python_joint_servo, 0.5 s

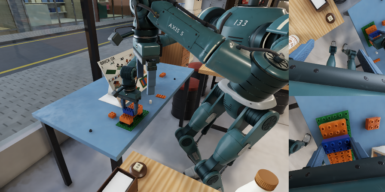R joints 70 20 -90 72 -106 77 8, 521 -96 75, 1 -1 -100, 71 -71 1, 63. L joints 85 30 -61 84 83 -116 51, 512 169 359, 0 0 -100, 0 -100 0, 110. Torso joints 378. Base. Camera 633 614 575, -22 -84 -50, -97 26 0
right.servo_j([1.227, 0.353, -1.579, 1.253, -1.852, 1.352, 0.145])
right.gripper.move(0.063)
left.servo_j([1.487, 0.524, -1.069, 1.469, 1.440, -2.018, 0.897])
left.gripper.move(0.110)
torso.move(0.378)
base.move(0.000, 0.000, 0.000)

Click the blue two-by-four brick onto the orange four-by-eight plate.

right.servo_j([1.223, 0.353, -1.580, 1.251, -1.855, 1.349, 0.146])
right.gripper.move(0.053)
